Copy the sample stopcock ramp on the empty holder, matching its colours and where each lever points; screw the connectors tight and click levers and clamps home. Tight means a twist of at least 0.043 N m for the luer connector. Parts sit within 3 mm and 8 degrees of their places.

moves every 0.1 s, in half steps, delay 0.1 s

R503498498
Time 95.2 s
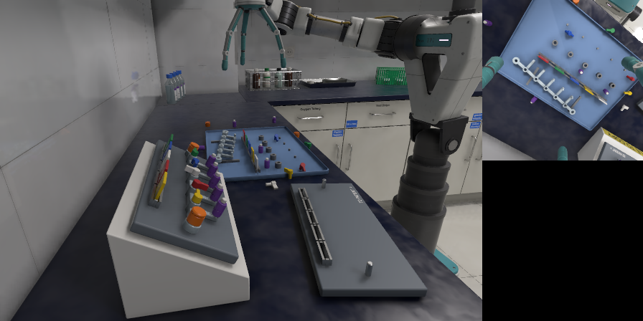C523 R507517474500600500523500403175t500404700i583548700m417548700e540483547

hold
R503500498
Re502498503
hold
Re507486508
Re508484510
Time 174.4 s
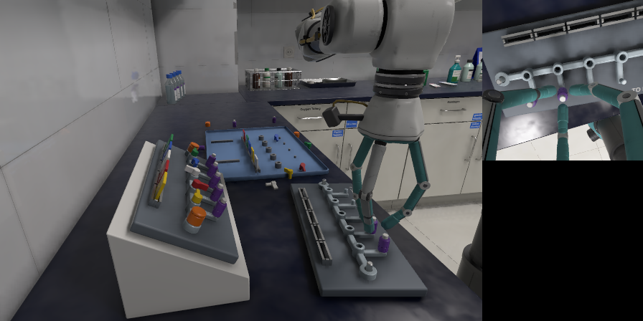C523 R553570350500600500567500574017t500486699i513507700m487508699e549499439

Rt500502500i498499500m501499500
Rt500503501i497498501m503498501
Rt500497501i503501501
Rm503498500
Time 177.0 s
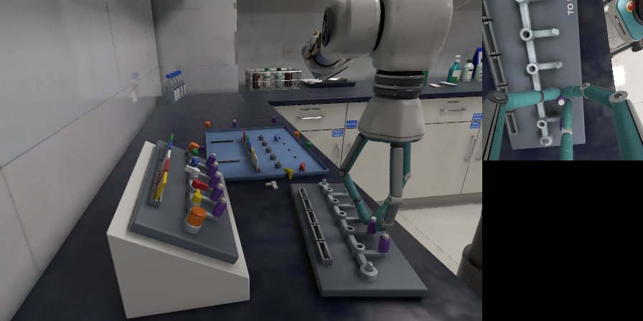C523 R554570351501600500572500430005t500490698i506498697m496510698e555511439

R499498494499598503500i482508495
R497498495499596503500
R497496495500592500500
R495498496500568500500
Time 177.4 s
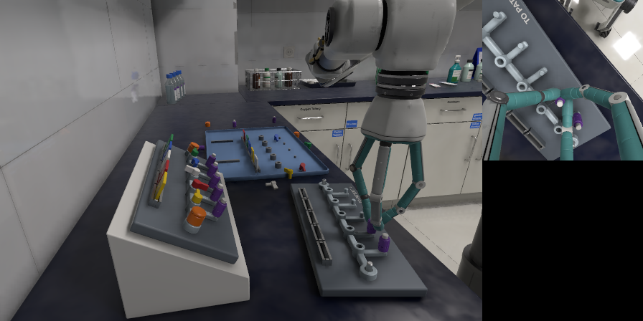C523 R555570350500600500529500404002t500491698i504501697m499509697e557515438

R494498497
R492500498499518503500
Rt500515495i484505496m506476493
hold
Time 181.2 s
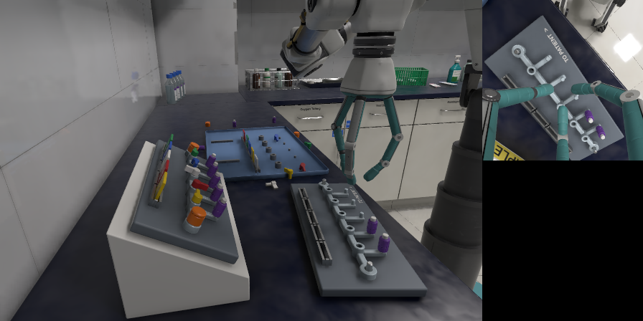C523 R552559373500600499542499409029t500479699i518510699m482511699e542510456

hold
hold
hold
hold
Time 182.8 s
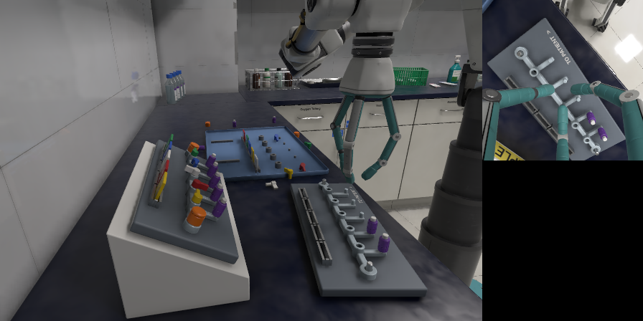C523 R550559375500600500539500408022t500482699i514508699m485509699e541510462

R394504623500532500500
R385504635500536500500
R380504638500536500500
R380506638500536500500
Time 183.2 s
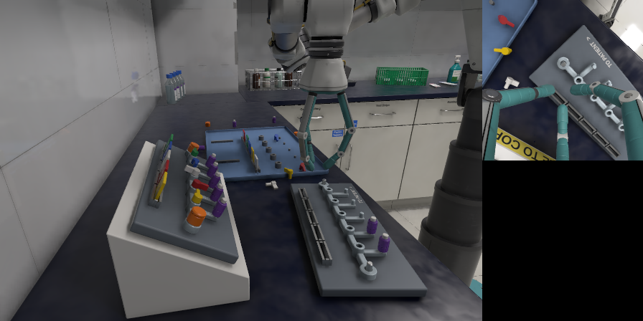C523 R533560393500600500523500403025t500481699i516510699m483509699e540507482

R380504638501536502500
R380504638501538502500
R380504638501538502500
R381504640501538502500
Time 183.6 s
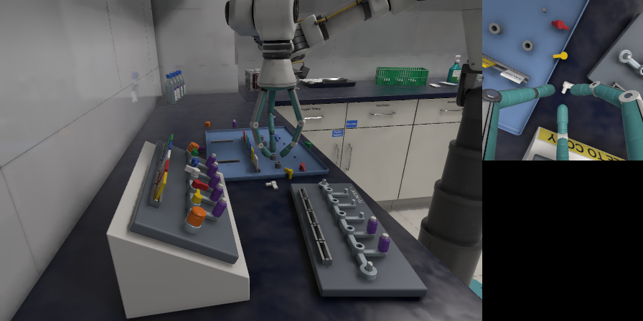C523 R514561414500600500504500400025t500481699i516510699m483509699e541502500

R380504638501536502500
R381504640501536502500
R380504638501536502500
R380504638500536500500
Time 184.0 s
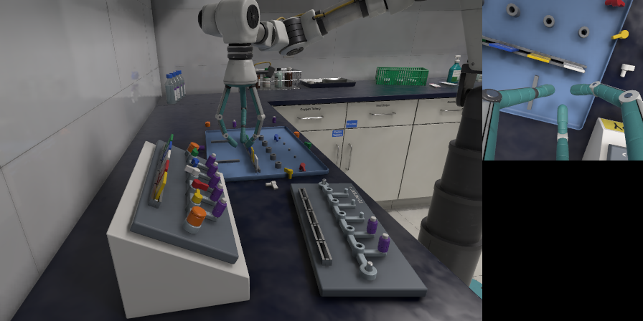C523 R495562436500600500484500401025t500481699i516510699m483509699e543497512

R380504638500536500500
R382504637501536502500
R394506626501534502500
R408510611501530502500
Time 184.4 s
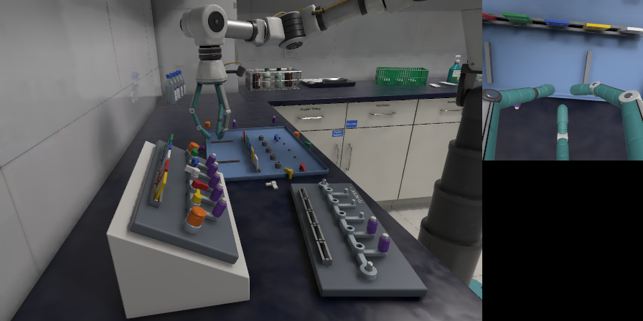C523 R476564457501600500465500406025t500481699i516510699m483509699e544493516

R429518583501522502500
R451524559502516503500
R475522532
hold
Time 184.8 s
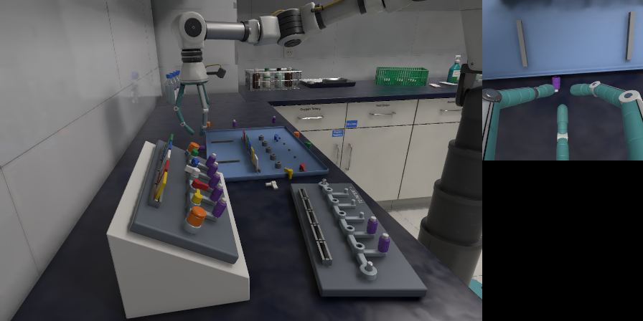C523 R465567470501600500454500411025t500481699i516510699m483509699e543492515

R498504505501502502500
hold
R503498501
hold
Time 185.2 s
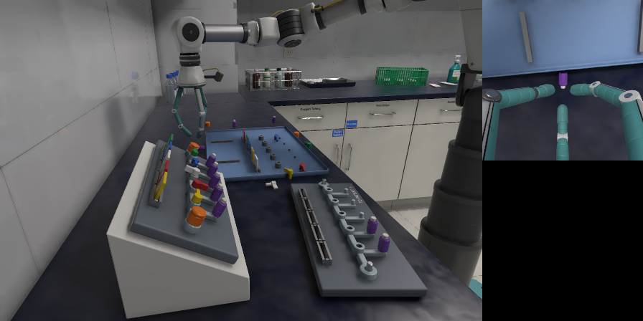C523 R464568471500600500453500412025t500481699i516510699m483509699e543492515

R504500500
R504518500
R503542498
R503558498
R502562499
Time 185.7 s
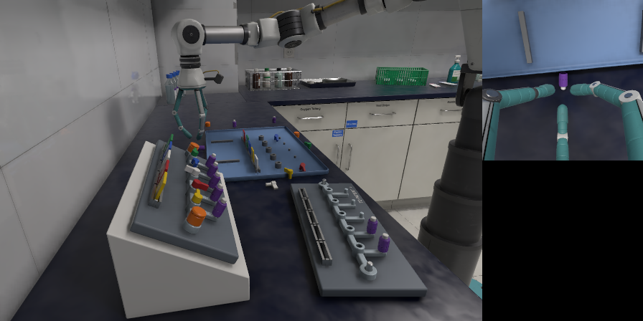C523 R464572471500600500453500412025t500481699i516510699m483509699e543494514

R503544501
hold
R504508500
hold
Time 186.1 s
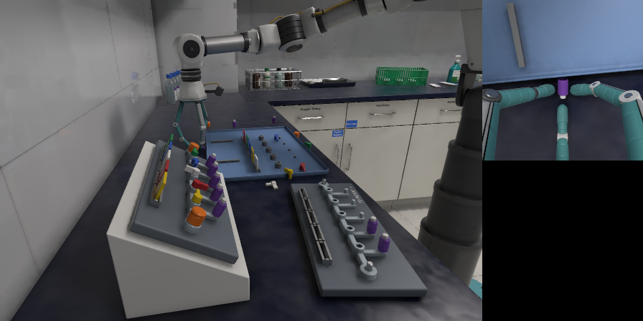C523 R464579471500600500453500412025t500481699i516510699m483509699e543496513

hold
Rt500502500i498498500m502499500
Rt500505500i496497500m504498500
hold
Rt500505500i496498500m504498500
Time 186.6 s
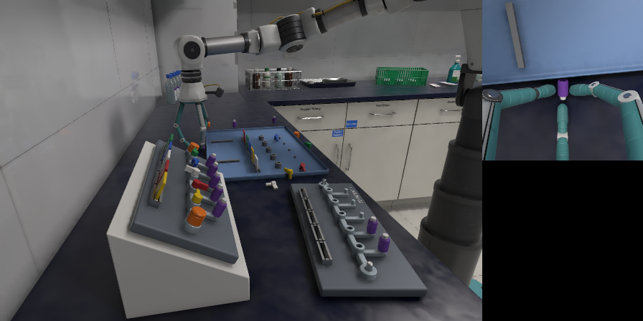C523 R464579471500600500453500412019t500484699i513508699m486508699e543496513

Rt500502499i498499499m502499499
Rt500502499i497498499m503498499
R502494499t500502499i496497499m503498499
R502480499
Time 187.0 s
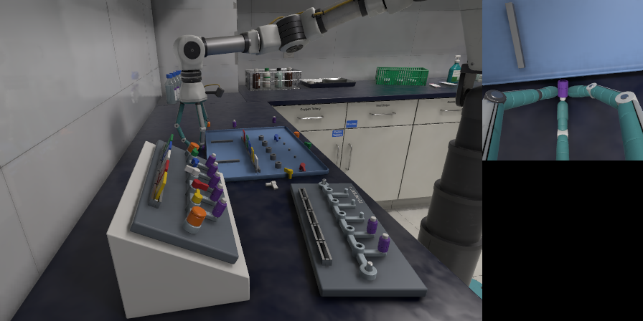C523 R464579471500600500453500412014t500486699i512507699m490506698e543496513

R503464498t500503500
R504452500
R504450500
R504462500
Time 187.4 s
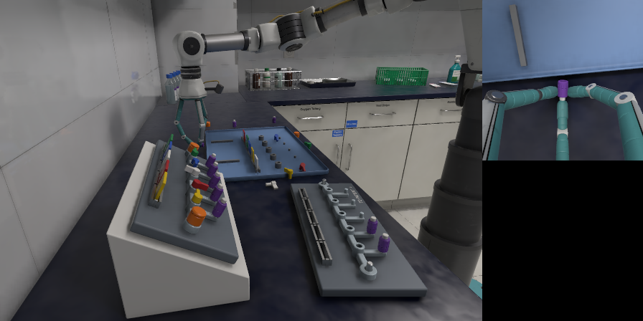C523 R464575471500600500453500412012t500487700i511507699m490505698e543494514

hold
R502488499
Ri498496499m501500500
hold
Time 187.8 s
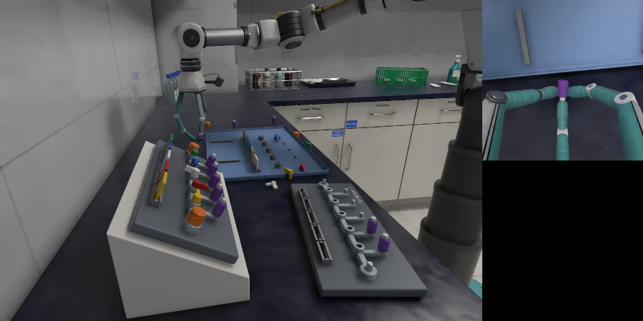C523 R464572471500600500453500412012t500487700i511507700m490505698e543493514

hold
R510490492500472500500
R515486482500442500500
R521480472500406500500
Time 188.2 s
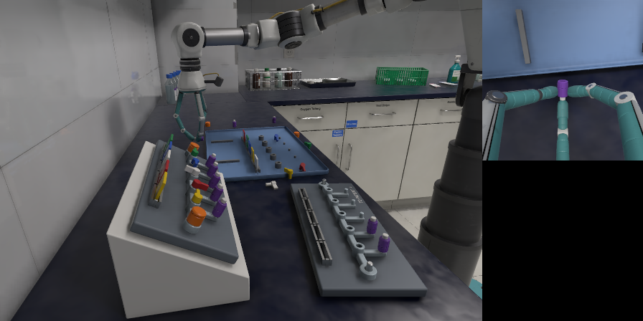C523 R464571471500600500458500409012t500487700i512507700m491506699e543493514

R526480465500382500500
R529482458500368500500
R532484455500362500500
R534488454500358500500
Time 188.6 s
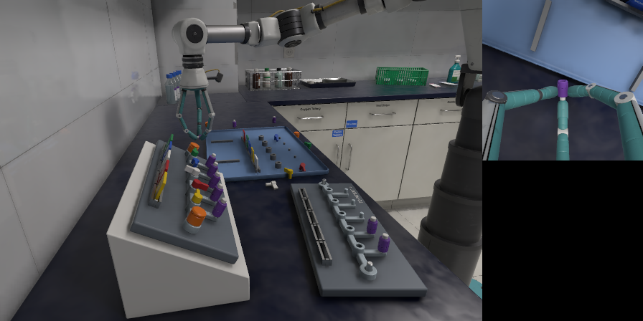C523 R467569465500600500517500402012t500487700i512507700m491506699e543492515

R534490454502358499500
R534494454502358499500
R533496452500358500500
R533496452500358500500
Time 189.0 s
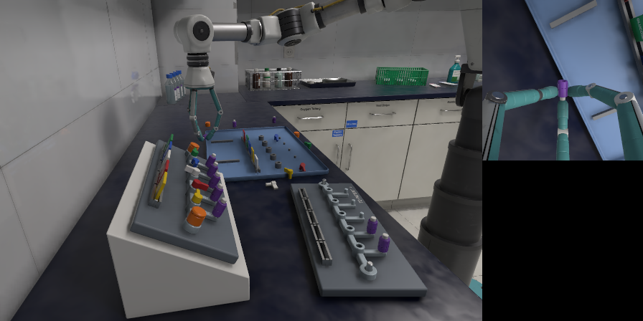C523 R472568459500600501580500440012t500487700i512507700m491506699e542491514

R533496452500358500500
R535496451500358500500
R535496451500358500500
R535498451502356499500
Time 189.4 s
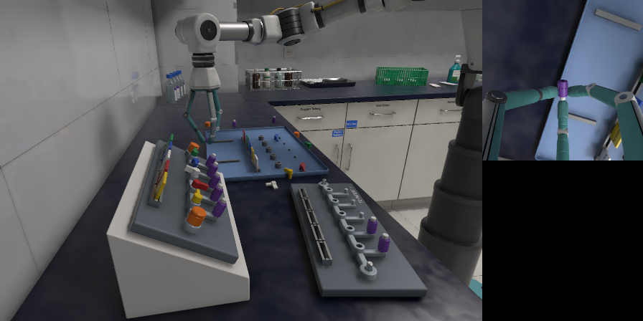C523 R476568451499600500599500511012t500487700i512507700m491506699e541491513

R534498454502358499500
R534496454502358499500
R534496454500358500500
R534498454500358500500
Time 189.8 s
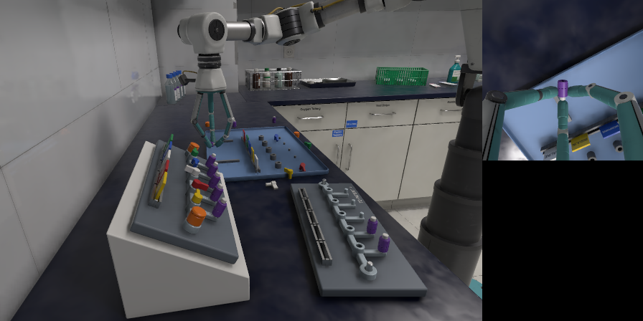C523 R481568444500600501564500577012t500487700i512507700m491506699e540491511

R533498452500358500500
R533500452502358499500
R533502452502356499500
R532506455502356499500
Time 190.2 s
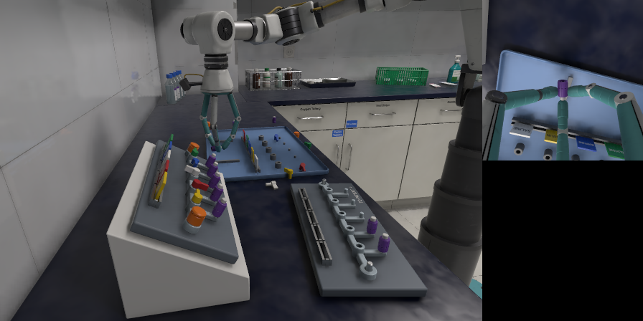C523 R486568436499600500494499600012t500487700i512507700m491506699e539491508

R531510457500358500500
R530518460500360500500
R527526462502364499500
R522536469502388499500
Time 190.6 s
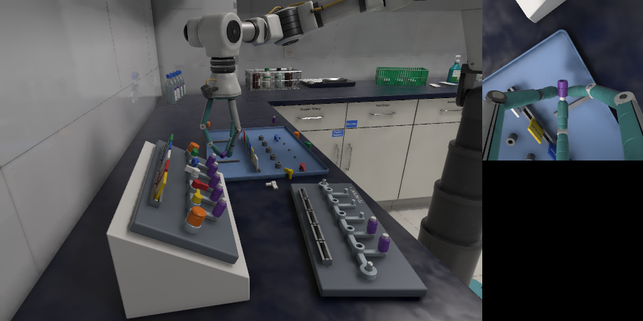C523 R490570430499600500427499568012t500487700i512507700m491506699e538492505

R515540478502416499500
R511536487500450500500
R506528494
R504518500
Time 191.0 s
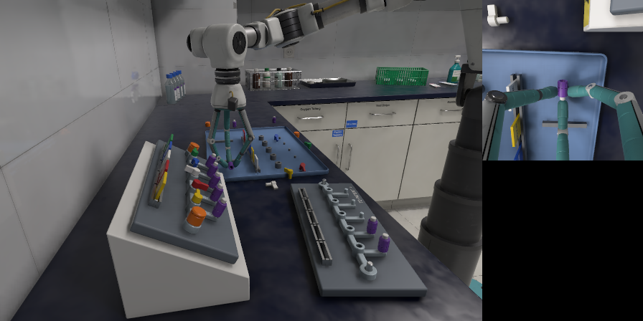C523 R492576426499600501405499530012t500487700i512507700m491506699e538493503

R504510500
R504504500
hold
hold
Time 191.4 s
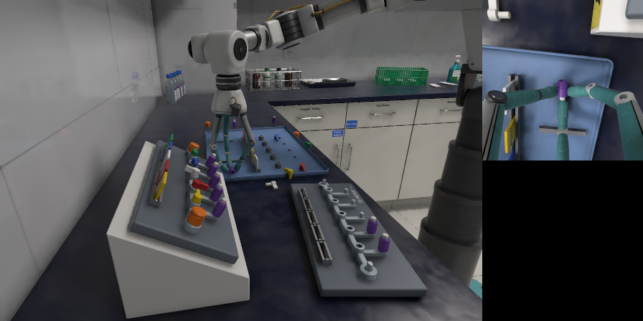C523 R493578427499600500404499528012t500487700i512507700m491506699e538494503

Rt500502499i498497499
Rt500501500i499499500
Rt500499500i501500500m499500500
Rt500499500i501501500m499501500
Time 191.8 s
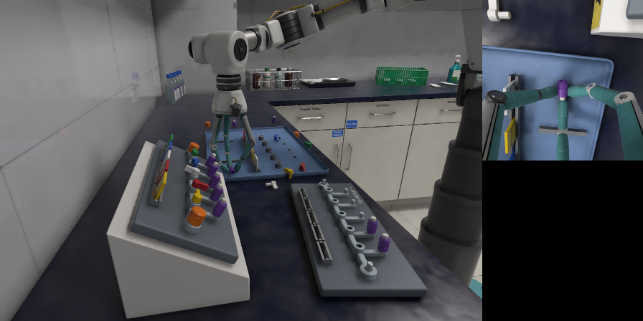C523 R493578427499600500404499528013t500486700i512507700m491506699e538494503

Rt500498500i502501500m498501500
R502498499t500497500i503501500m497502500
Rt500494500i505503500m495503500
Rt500494500i505503500m495503501
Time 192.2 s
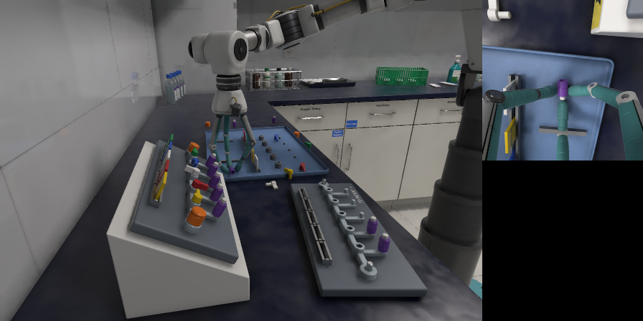C523 R493578427499600500404499528020t500483699i515509699m487508699e538494503

Ri504502500
Rt500497500
Rm499500500
Rt500499500i499499500m501499500
Rt500507498i492495497m507496497
Rt500514496i484491494m515491494
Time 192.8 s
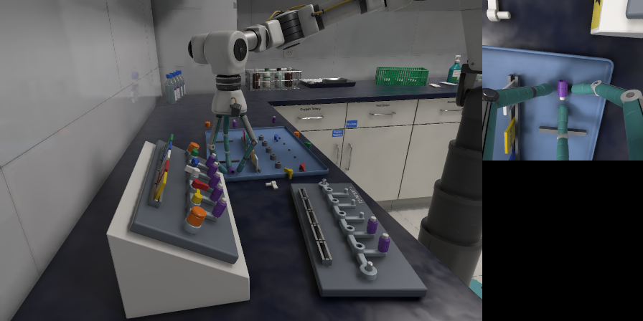C523 R492578427499600500404499528027t500478699i518510699m484509699e538494503

Rt500518495i479488492m520488492
Rt500495502i507504503m492505503
Rt500493503i510505504m488507504
Rt500492503i511505504m487507504
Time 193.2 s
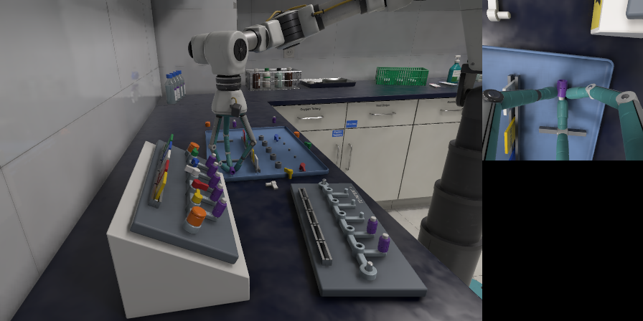C523 R493578427499600500404499528015t500484698i512507698m489506698e538494503

Rt500497501i504502501m495502501
R503486501497502499500m501499500
R502466503493508499500i499500500
R502450508481522495500t500501500
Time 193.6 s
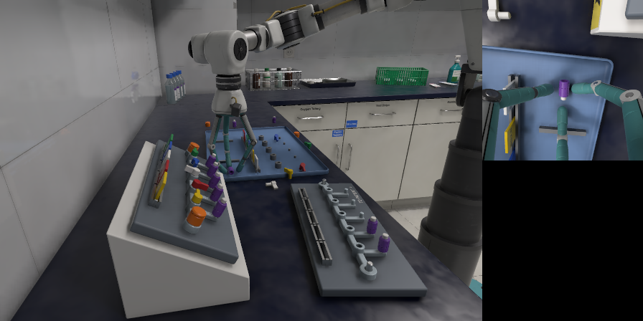C523 R493578426499600500404500528029t500479700i519511700m482510700e538493503

R501448513466540489500
R501458518453554481500
R498472522444564474500
R497480523443566468500
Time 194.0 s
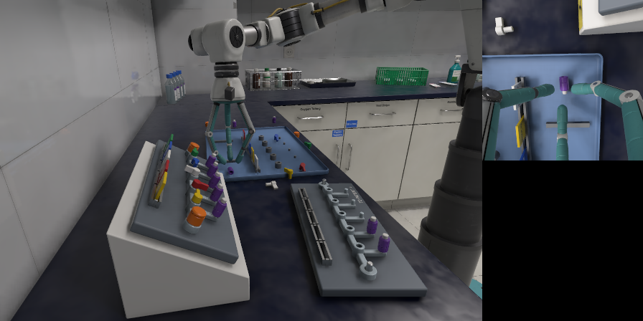C523 R493571427504598482412512546027t500480700i518510700m483510700e543492515

R497488523443566463500
R496492521444564458500
R496496521446562452500
R495498519446560448500
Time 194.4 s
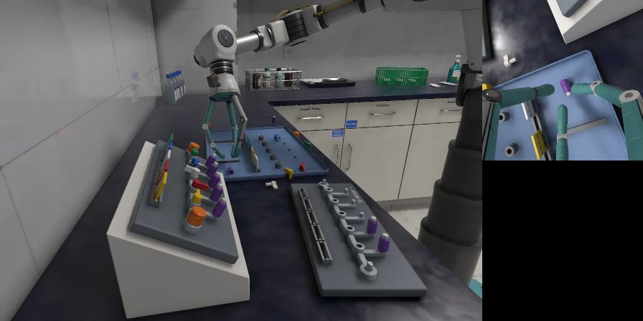C523 R493569428511587452438544565027t500480700i518510700m483510700e550493526

R496502518447556442500
R496510514452548447500
R500518504461536455500
R502520499473524467500
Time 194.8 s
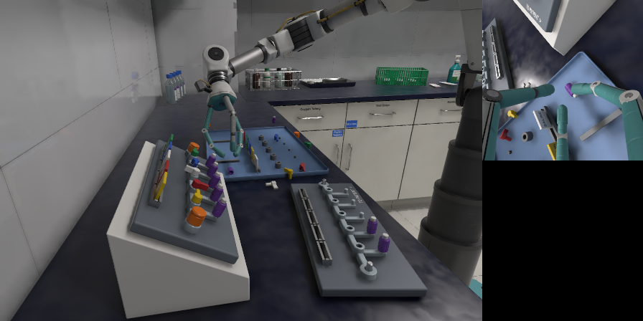C523 R492568429516566427474574562027t500480700i518510700m483510700e555499529

R504516495
hold
hold
hold
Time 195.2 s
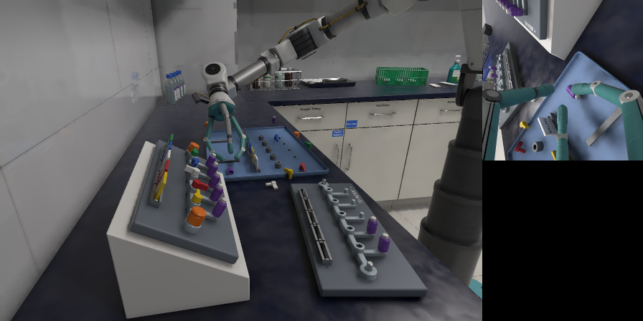C523 R492570429517557420488582556027t500480700i518510700m483510700e556503528

hold
R505510493500502500500
R506524485
R507534480500504500500
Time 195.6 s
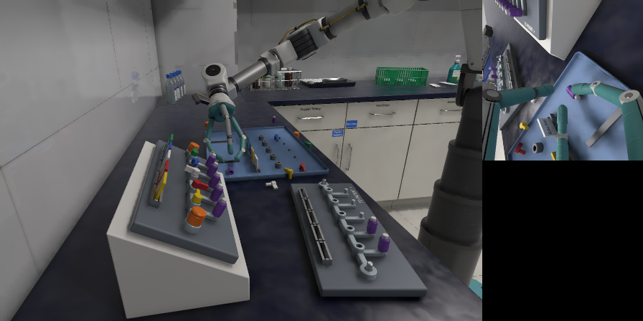C523 R492572428517557420488582556027t500480700i518510700m483510700e556504527

R506536478
R507528484
R504518491
hold
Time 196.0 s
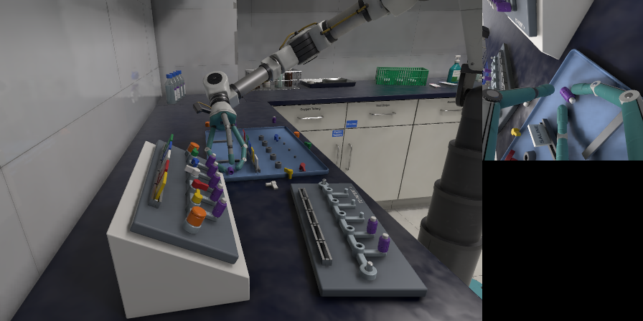C523 R493577425516557420489582556027t500480700i517510700m483510700e557507525

Ri499500500
Ri500501500
Rt500504500i497500500m504500500
Rt500506500i495499500m506499500
Rt500506500i495499500
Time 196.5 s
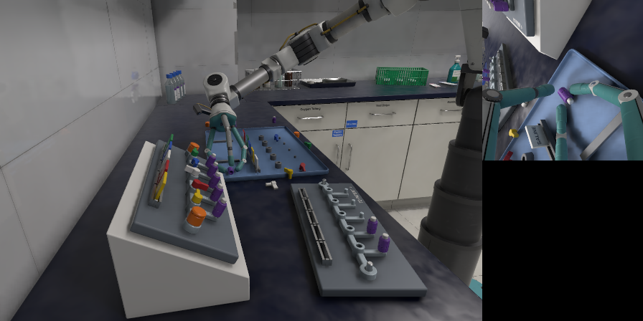C523 R492577425516557420489582556022t500483700i516508699m484507700e557508525

Rt500505500i495498500m505498500
Rt500504499i496499499m504499499
hold
R504494500t500501500i497500500m503500500
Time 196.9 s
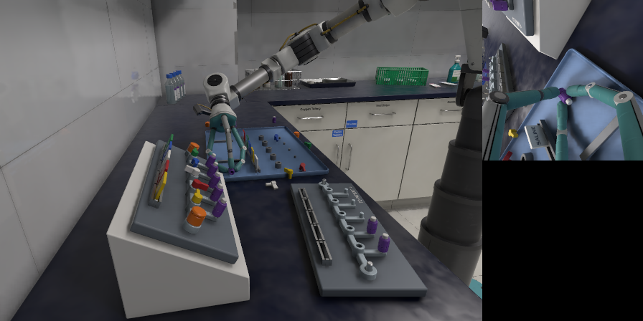C523 R493578425516557420489582556012t500490699i512506699m488506700e557508525

R504480500t500499500
R503464501i496499500m504499500
R503452501m504499499
R503450501i495499498m505499498
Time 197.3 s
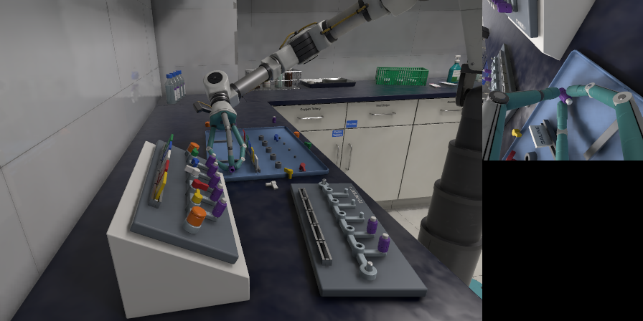C523 R493574425516557420489582556012t500489699i512506700m488506701e557506526

R504462500
R503476498i494499498m505499498
Rm506499498
hold
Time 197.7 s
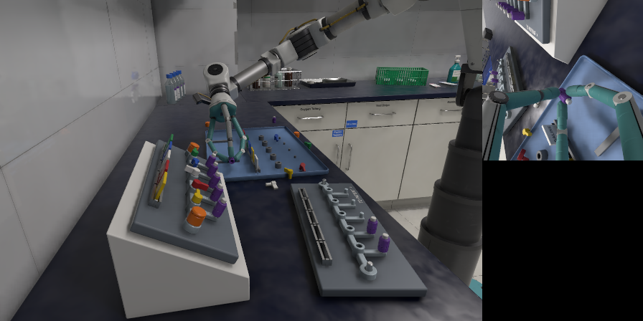C523 R493570425516557420489582556012t500489699i512506700m488506700e556504528

Ri493499498
Rm507499498
R503496501504500503500
R504494500517498514500i492499498m508499498
R506492499534494524500
R509490495550490536500m508498498
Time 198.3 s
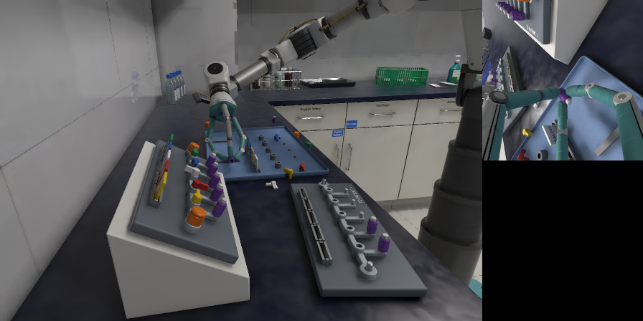C523 R493570425515561422486579559012t500489699i511506700m489506700e556501529

R509488495560488542500i491499498
R509490495564486545500m509498497
R509490495568484544500
R507490496570482543500i491499497m510498497
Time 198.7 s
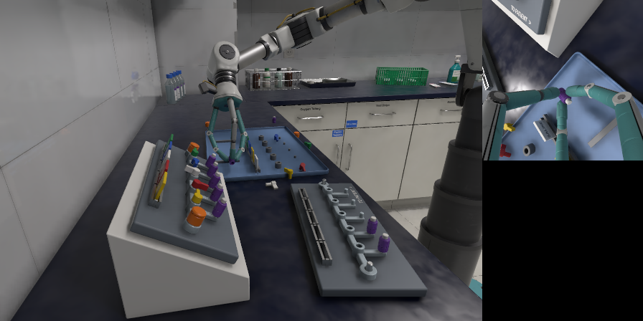C523 R493570426504583445467553578011t500489699i511506700m489506700e551491529

R506492494572482542500i490499497
R504494495574482539500
R503494494576482538500m511499497
R503496494577480535500i489499497
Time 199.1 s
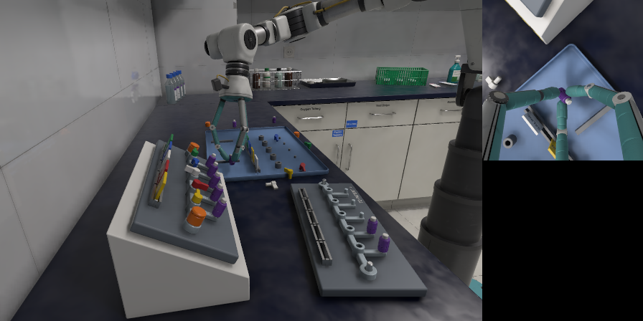C523 R494571427488597479452513587011t500489699i511506700m489505700e544490519

R505498493578480532500
R507502492578480530500
R507506492577482528500i488498496m512498496
R507516492569484521500
